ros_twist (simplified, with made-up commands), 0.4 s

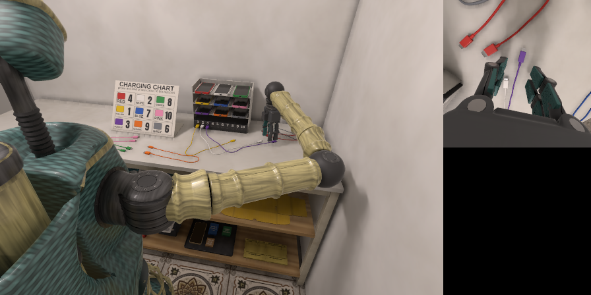R 749 -556 808, 2 -5 -100, -90 -43 0, 48. Base. Camera -329 -454 1392, 84 11 -54, 15 -99 3

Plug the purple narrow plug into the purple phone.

twist: {linear: {x: -0.004, y: -0.009, z: -0.047}, angular: {x: 0.00, y: -0.01, z: 0.08}}
gripper: {position: 0.015}
cmd_vel: {linear: {x: 0.000, y: 0.000}, angular: {z: 0.000}}
